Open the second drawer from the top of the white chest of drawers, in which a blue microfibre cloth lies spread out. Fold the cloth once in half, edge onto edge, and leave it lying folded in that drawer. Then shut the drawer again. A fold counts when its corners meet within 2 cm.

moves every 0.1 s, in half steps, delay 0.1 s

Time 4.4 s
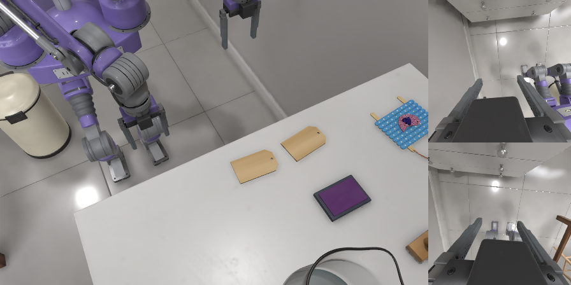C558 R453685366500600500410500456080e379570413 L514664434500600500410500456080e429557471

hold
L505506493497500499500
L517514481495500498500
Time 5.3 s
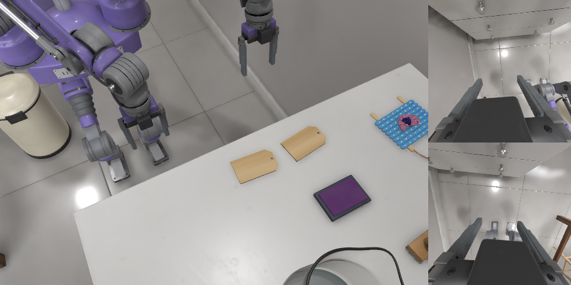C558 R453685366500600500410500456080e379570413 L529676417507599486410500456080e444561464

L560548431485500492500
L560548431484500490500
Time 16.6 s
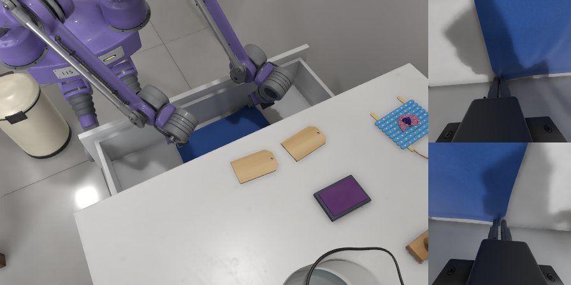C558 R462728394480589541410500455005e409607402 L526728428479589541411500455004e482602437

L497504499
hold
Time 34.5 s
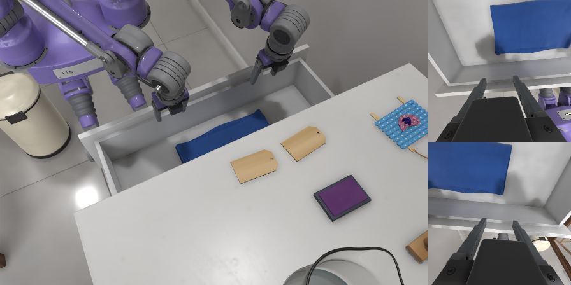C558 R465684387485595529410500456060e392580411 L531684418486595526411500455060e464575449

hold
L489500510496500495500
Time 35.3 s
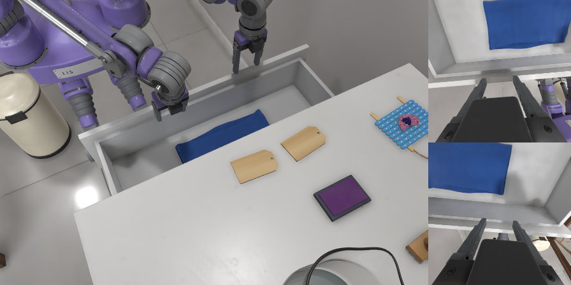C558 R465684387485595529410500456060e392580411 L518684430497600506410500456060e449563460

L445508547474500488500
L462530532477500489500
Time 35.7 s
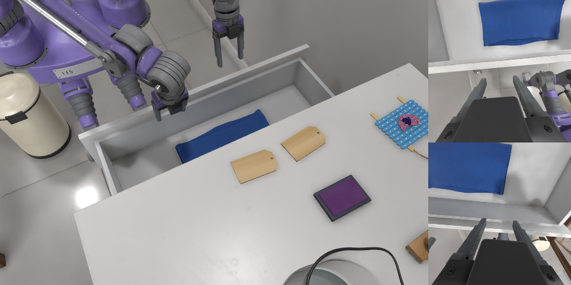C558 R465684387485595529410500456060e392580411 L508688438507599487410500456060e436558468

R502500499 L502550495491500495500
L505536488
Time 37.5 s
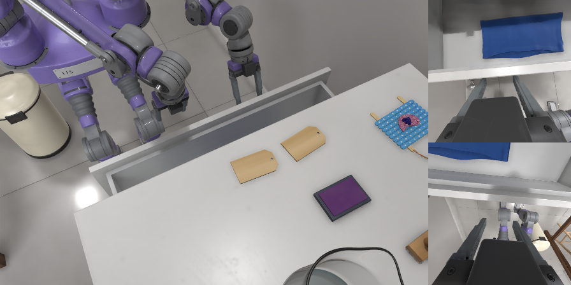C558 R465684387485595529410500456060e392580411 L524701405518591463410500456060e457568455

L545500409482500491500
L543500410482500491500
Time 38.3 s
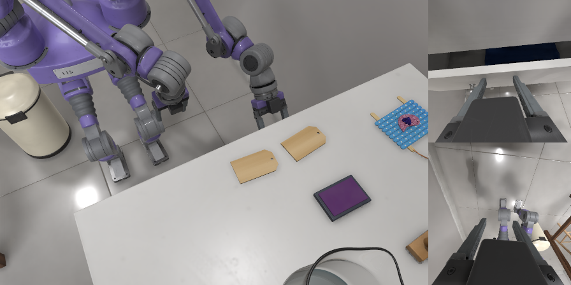C558 R465684387485595529410500456060e392580411 L542701368528577443410500456060e468581443

L520500455495500498500
L515500471
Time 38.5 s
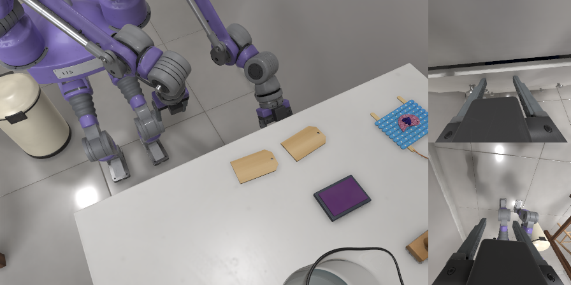C558 R465684387485595529410500456060e392580411 L545701362529575441410500456060e469585441

L510500480499500498500
L507500488
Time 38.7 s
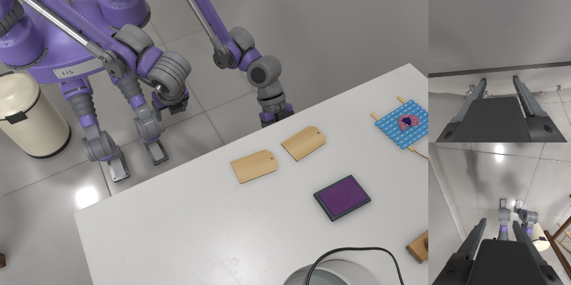C558 R465684387485595529410500456060e392580411 L547701358529574440410500456060e470586439

L505500491
hold
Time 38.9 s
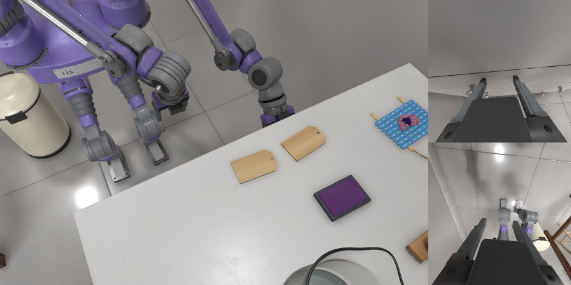C558 R465684387485595529410500456060e392580411 L547701357530574440410500456060e471587439

hold
hold
L495494512
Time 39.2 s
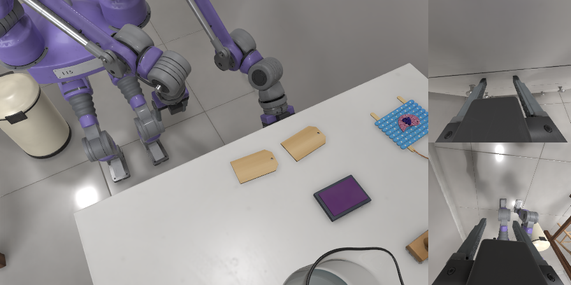C558 R465684387485595529410500456060e392580411 L547701357530575440410500456060e471587439

L487484528
L475472554
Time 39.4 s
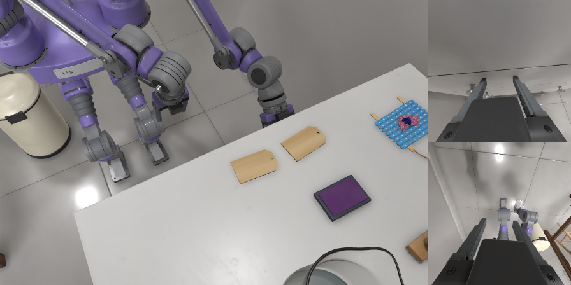C558 R465684387485595529410500456060e392580411 L546700359530574440410500456060e470586439

L466464572
L461462579
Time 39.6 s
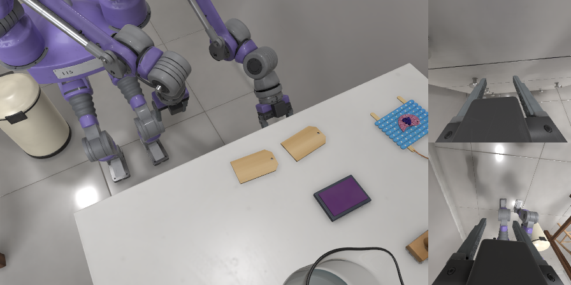C558 R465684387485595529410500456060e392580411 L543697366530574440410500456060e468582442

L462462577
L469470560
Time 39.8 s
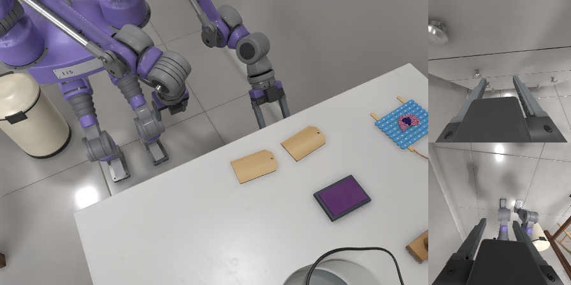C558 R465684387485595529410500456060e392580411 L539692374530574440410500456060e464576447

L480480541
L492492520
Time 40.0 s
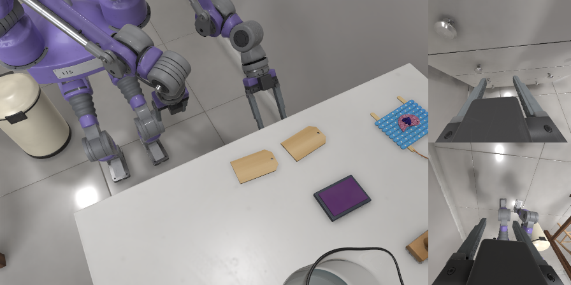C558 R465684387485595529410500456060e392580411 L536689380530574440410500456060e460572451

L498498505
hold
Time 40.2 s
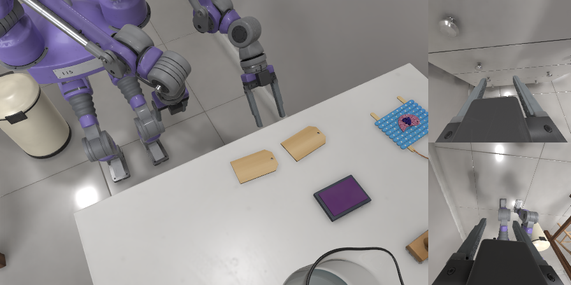C558 R465684387485595529410500456060e392580411 L535689382530574440410500456060e459571452

hold
hold
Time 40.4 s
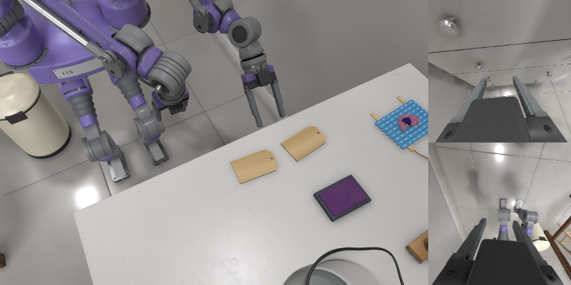C558 R465684387485595529410500456060e392580411 L535689382530574440410500456060e459571452

hold
hold
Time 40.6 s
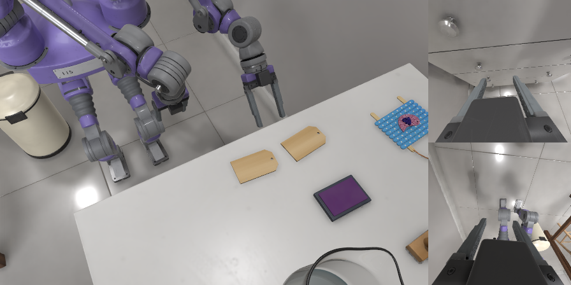C558 R465684387485595529410500456060e392580411 L535689381530574440410500456060e459571452

hold
hold
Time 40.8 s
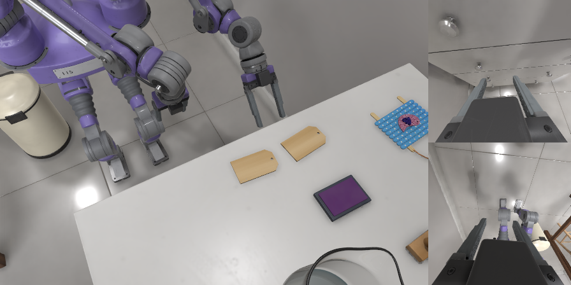C558 R465684387485595529410500456060e392580411 L535689381530574440410500456060e459571452

hold
hold
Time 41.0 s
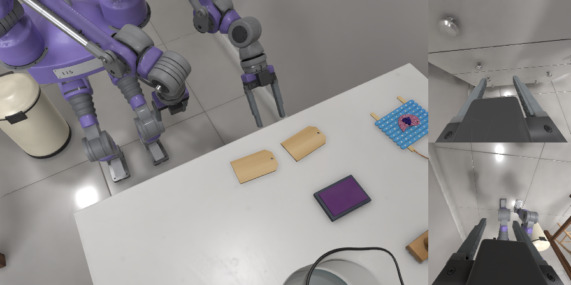C558 R465684387485595529410500456060e392580411 L535689381530574440410500456060e459571452

done
